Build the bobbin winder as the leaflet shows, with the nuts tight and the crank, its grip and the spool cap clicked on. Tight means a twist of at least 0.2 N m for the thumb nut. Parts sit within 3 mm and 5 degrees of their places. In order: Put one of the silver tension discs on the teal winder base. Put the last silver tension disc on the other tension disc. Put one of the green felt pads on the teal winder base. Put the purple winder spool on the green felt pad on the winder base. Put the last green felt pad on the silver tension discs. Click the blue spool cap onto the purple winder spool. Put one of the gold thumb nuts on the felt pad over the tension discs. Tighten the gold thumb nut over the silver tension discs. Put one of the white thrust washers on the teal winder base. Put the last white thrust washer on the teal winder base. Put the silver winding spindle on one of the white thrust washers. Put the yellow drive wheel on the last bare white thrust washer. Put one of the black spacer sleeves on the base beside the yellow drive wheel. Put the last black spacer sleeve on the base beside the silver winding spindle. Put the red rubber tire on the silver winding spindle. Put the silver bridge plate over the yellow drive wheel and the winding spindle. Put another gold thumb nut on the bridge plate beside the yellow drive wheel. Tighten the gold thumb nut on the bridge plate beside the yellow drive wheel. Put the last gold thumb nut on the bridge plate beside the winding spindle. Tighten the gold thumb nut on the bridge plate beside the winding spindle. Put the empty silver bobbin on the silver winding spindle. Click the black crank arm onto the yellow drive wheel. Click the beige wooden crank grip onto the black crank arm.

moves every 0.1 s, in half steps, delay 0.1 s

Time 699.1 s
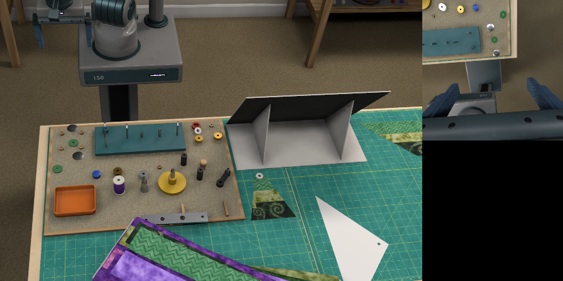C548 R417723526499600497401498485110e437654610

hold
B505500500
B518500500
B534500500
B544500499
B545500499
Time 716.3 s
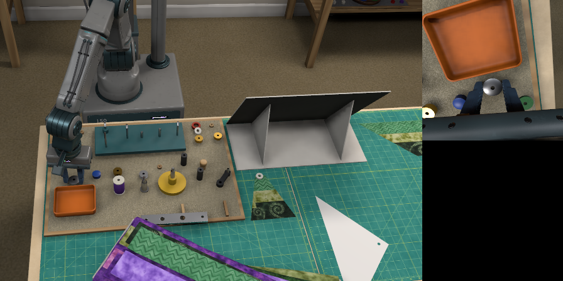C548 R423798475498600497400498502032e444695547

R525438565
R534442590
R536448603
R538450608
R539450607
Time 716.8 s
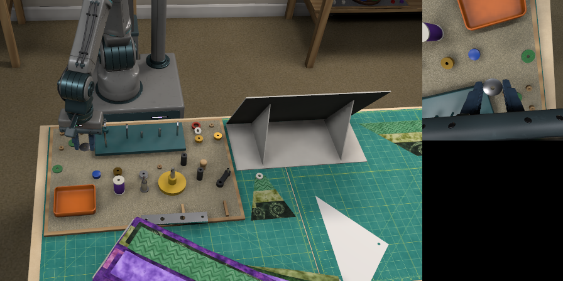C548 R432784498498600497400498502032e441685575

R537454601
R538468592
R529504571
R517540547
R506552522
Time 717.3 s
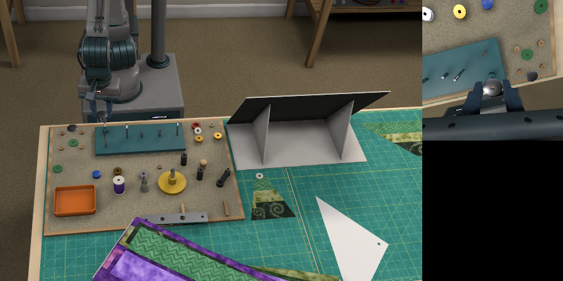C548 R439781519498600497400498502032e435684597

R500542509
R498524503
R500508500
hold
hold
hold
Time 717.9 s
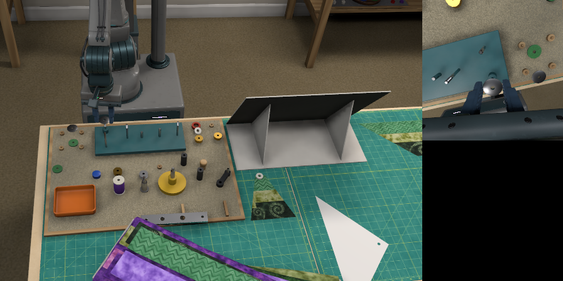C548 R440787520498600497400498502032e435684595

R501506503
R501512503
R501510503
R500506500
R498504499
R498504499
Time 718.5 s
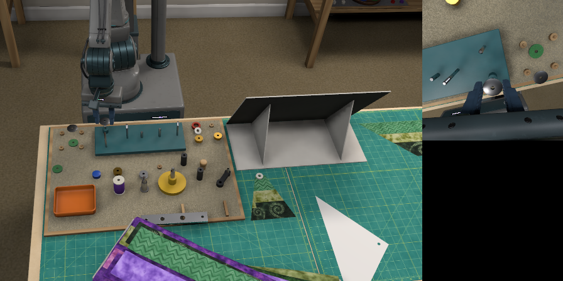C548 R440789520498600497400498502032e436684594

R498504499
hold
R500502500
R502504501
R501506503
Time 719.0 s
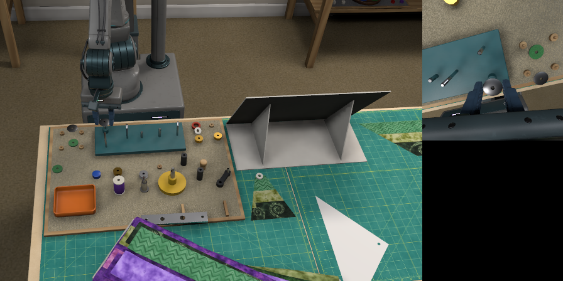C548 R439790520498600497400498502032e436684593

hold
R498502499
hold
hold
hold
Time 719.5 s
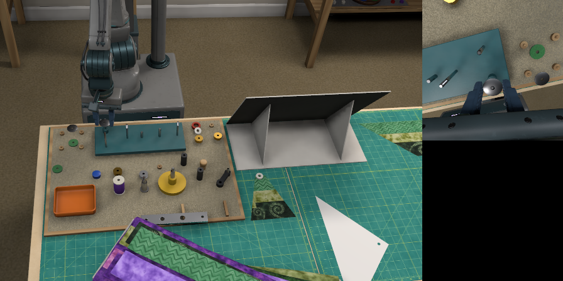C548 R439791521498600497400498502032e436684593

R500516500
R501532498
R501528498
R500514500
hold
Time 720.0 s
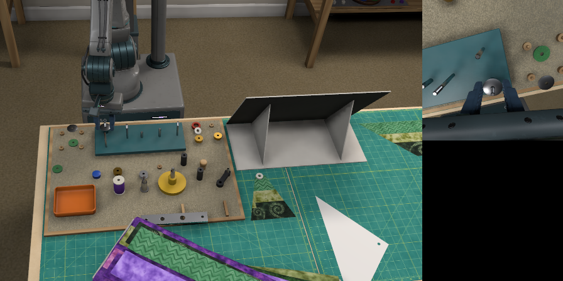C548 R440795520498600497400498502032e437684589

R500502500500500500509
hold
hold
hold
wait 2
R499476502
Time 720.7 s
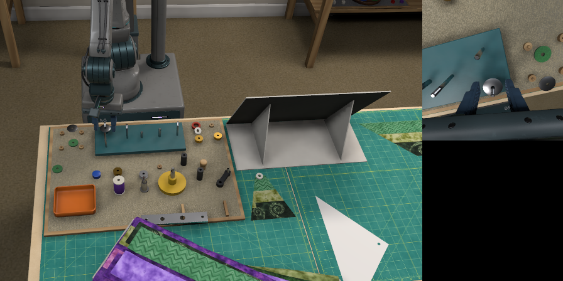C548 R440796520498600497400498502041e437684589

R496452500500504500500
R485434503498518499500
R473436508500536500505
R457468510500558500500
R446508511500578500500
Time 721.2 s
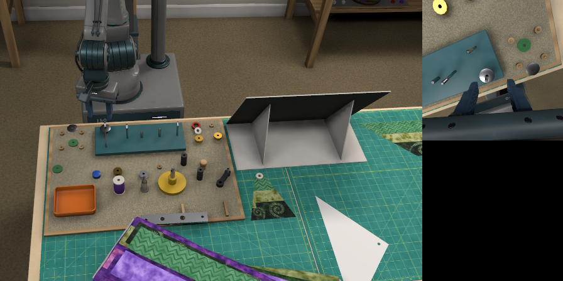C548 R434783522498600497404499527046e434684599

R439532511502586501500
R436536512502588501500
R436536512500586500500
R441536511500580500500
R454532508500562500500
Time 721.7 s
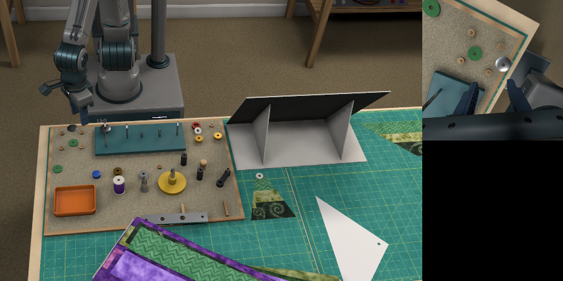C548 R420791523497600500445498583046e436684595

R470524508499540502500
R485512506499520502500
hold
hold
hold
